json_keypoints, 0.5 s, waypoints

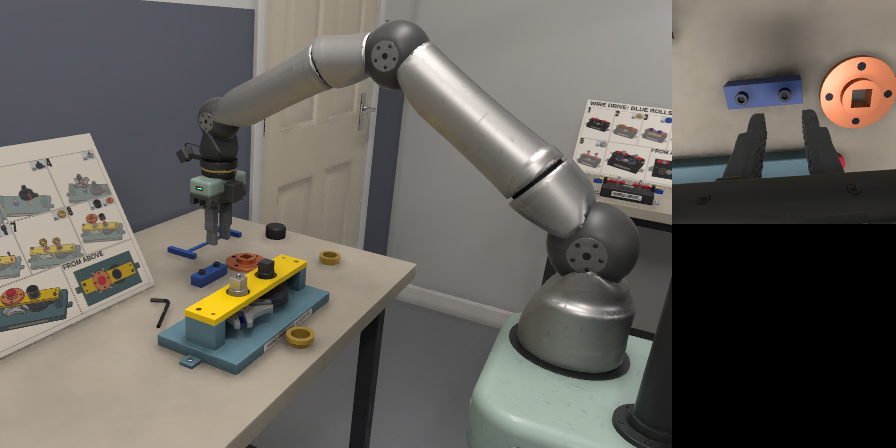R 684 -43 946, 0 0 -100, -3 -100 0, 28. Camera 52 833 1360, 38 -86 -33, -90 -43 8
{"arm": {"points": [684.9, -43.3, 1066.1, 685.2, -19.4, 946.0, 683.7, -67.4, 946.1]}}

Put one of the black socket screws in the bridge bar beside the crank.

{"arm": {"points": [689.2, -45.2, 1051.4, 688.8, -21.4, 931.4, 688.6, -69.5, 931.4]}}
